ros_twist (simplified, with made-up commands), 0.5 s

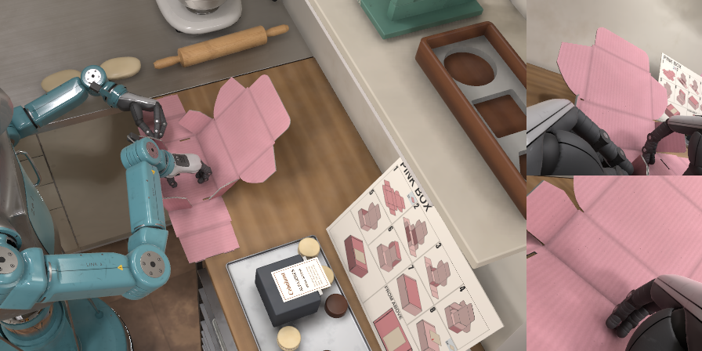R 481 58 928, 2 7 -100, 100 -2 2, 50, tips 15 15 125, 21 79 125, 5 80 125. L 439 188 965, -1 -94 -34, -100 4 -8, 0, tips 13 -45 123, 21 -49 125, 3 -48 124. Base. Camera 242 -851 2353, 25 50 -83, 93 -37 6

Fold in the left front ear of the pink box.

right_twist: {linear: {x: 0.000, y: 0.000, z: 0.000}, angular: {x: 0.00, y: 0.00, z: 0.00}}
right_gripper: {position: 0.052}
right_thumb: {thumb_x: 0.000, thumb_y: 0.000, thumb_z: -0.002}
right_index: {index_x: 0.000, index_y: 0.000, index_z: 0.000}
right_middle: {middle_x: 0.000, middle_y: -0.001, middle_z: -0.002}
left_twist: {linear: {x: -0.005, y: -0.010, z: 0.000}, angular: {x: 0.00, y: 0.00, z: 0.00}}
left_gripper: {position: 0.000}
left_thumb: {thumb_x: 0.000, thumb_y: 0.000, thumb_z: 0.000}
left_index: {index_x: 0.000, index_y: 0.000, index_z: 0.000}
left_middle: {middle_x: 0.000, middle_y: 0.000, middle_z: 0.000}
cmd_vel: {linear: {x: 0.000, y: 0.000}, angular: {z: 0.000}}
